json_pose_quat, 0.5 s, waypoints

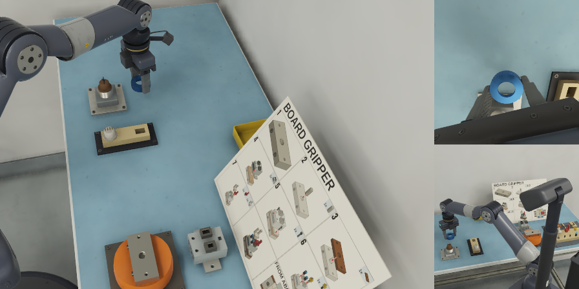R 681 117 66, 0 0 -100, -18 -98 0, 53. Camera 139 -646 892, 50 42 -76, 70 -71 7
{"arm": {"position": [0.681, 0.117, 0.066], "rotation": [0.001, -0.996, 0.092, -0.002], "gripper": 0.053}}

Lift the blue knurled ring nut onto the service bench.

{"arm": {"position": [0.683, 0.115, 0.014], "rotation": [0.001, -0.994, 0.112, -0.001], "gripper": 0.044}}
